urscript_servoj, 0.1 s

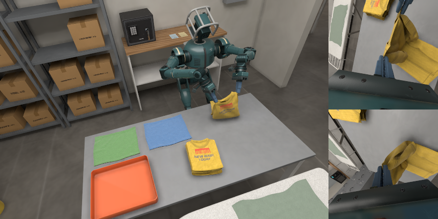R joints 100 35 -80 72 -89 69 -59, 654 -161 1004, 51 34 -79, -84 -1 -54, 4. L joints 102 11 -76 60 -100 73 -44, 655 -5 1034, 53 -32 -79, -84 -2 -55, 2. Torso joints 255. Base. Camera 1484 -670 1818, -72 14 -68, 27 96 -9
servoj([1.7463, 0.6173, -1.4047, 1.2560, -1.5564, 1.2100, -1.0277]) # right
rq_move(247) # right
servoj([1.7765, 0.1881, -1.3321, 1.0408, -1.7446, 1.2806, -0.7685]) # left
rq_move(250) # left
set_torso([0.255])
set_base([0.000, 0.000, 0.0000])

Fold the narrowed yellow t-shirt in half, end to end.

servoj([1.7673, 0.6153, -1.3984, 1.2737, -1.5461, 1.2397, -1.0107]) # right
rq_move(255) # right
servoj([1.7708, 0.2138, -1.3300, 1.0581, -1.7410, 1.2809, -0.7775]) # left
rq_move(255) # left
